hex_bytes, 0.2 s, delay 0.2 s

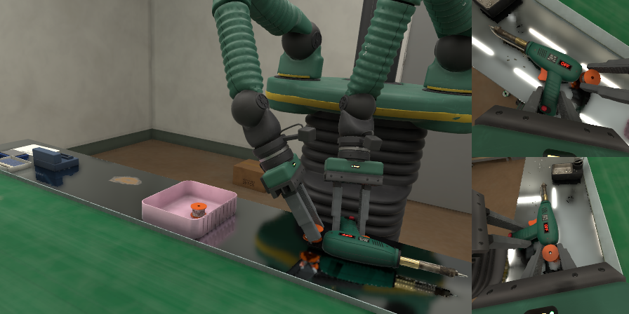R 169 333 645, 52 83 -21, -33 -3 -94, 34. L 250 354 688, -5 92 -39, -99 0 14, 38. Camera 373, 2 29 96, 100 -5 0

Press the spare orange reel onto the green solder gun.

7E37FC82D800800800FFF800800800800800800BD2
